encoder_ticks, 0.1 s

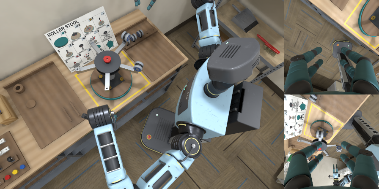R joints 133 54 -109 64 -49 112 18, 475 -338 1272, -4 40 -91, -100 -4 3, 46, tips 18 -31 131, 19 31 131, -19 31 131, -19 -31 130. L joints 97 67 -74 116 -77 108 -35, 402 272 1125, 0 0 -100, 6 -100 0, 45, tips 18 30 131, 19 -31 131, -19 -31 131, -19 31 131. Torso joints 731. Base. Camera 277 346 1861, 5 -36 -93, -93 -36 9
3565,2664,804,2777,1491,3320,2248,46,18,-31,131,19,31,131,-19,31,131,-19,-31,130,3154,2815,1201,3371,1167,3281,1650,45,18,30,131,19,-31,131,-19,-31,131,-19,31,131,731,0,0,2048

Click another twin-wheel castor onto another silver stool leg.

3590,2694,742,2687,1426,3274,2329,45,18,-31,131,19,31,131,-19,31,131,-19,-31,131,3155,2815,1201,3371,1168,3282,1650,45,19,30,131,19,-31,131,-19,-30,131,-19,31,131,731,0,0,2048
